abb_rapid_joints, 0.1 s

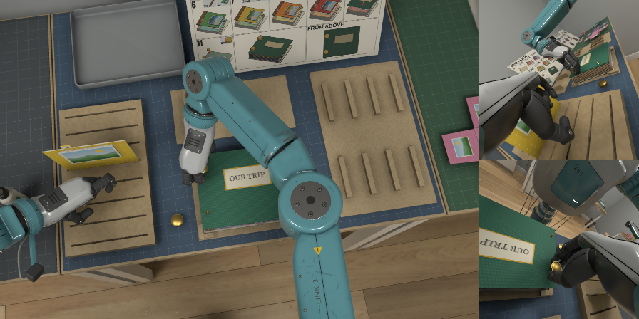R joints 99 10 -94 42 124 -102 -117, 551 -104 58, 0 0 -100, -87 49 0, 14, tips 16 32 124, 24 61 125, 5 61 125. L joints 105 55 -107 119 69 -20 23, 506 92 82, 12 -32 -94, -57 75 -33, 27, tips 16 -18 107, 16 -77 107, 6 -43 74. Torso joints 206. Base. Camera 275 -143 979, 29 -4 -95, -14 -99 0
T_ROB_R: MoveAbsJ [99.4,10.3,-94.5,42.3,124.4,-101.7,-116.9], vmax, fine, tool0;
T_ROB_R: g_MoveTo 14.2;
T_ROB_R: Set_thumb [15.8,31.8,123.9];
T_ROB_R: Set_index [23.9,61.4,125.4];
T_ROB_R: Set_middle [5.4,60.7,124.7];
T_ROB_L: MoveAbsJ [104.7,55.4,-106.8,119.1,69.2,-20.3,23.0], vmax, fine, tool0;
T_ROB_L: g_MoveTo 27.5;
T_ROB_L: Set_thumb [16.0,-17.5,106.8];
T_ROB_L: Set_index [16.2,-76.7,107.5];
T_ROB_L: Set_middle [6.3,-43.3,74.1];
Set_torso [205.8];
Set_base [0.0,0.0,0.0];

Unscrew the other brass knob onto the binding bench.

T_ROB_R: MoveAbsJ [99.4,10.1,-94.6,42.1,124.2,-101.7,-116.8], vmax, fine, tool0;
T_ROB_R: g_MoveTo 15.1;
T_ROB_R: Set_thumb [15.5,30.6,123.8];
T_ROB_R: Set_index [23.8,62.6,125.4];
T_ROB_R: Set_middle [5.3,61.8,124.8];
T_ROB_L: MoveAbsJ [104.8,55.4,-106.9,119.0,69.3,-20.3,22.9], vmax, fine, tool0;
T_ROB_L: g_MoveTo 27.2;
T_ROB_L: Set_thumb [15.6,-16.9,106.7];
T_ROB_L: Set_index [16.3,-76.6,107.6];
T_ROB_L: Set_middle [6.3,-43.3,74.2];
